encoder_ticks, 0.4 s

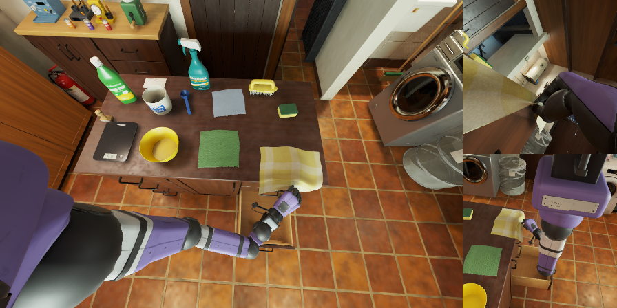R joints 13 2 72 -63 12 -14, 468 182 598, 56 63 -53, 36 40 84, 0, tips 15 42 123, 18 52 120, 4 48 123, -13 48 120, -28 49 106. Torso joints 422. Base. Camera 197 56 1308, -2 36 -93, 100 6 0
2194,2071,2873,1332,2185,1891,0,15,42,123,18,52,120,4,48,123,-13,48,120,-28,49,106,422,0,0,2048

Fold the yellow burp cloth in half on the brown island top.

2193,2071,2873,1332,2185,1891,0,19,67,110,20,39,115,4,42,120,-13,48,120,-28,49,106,422,0,0,2048
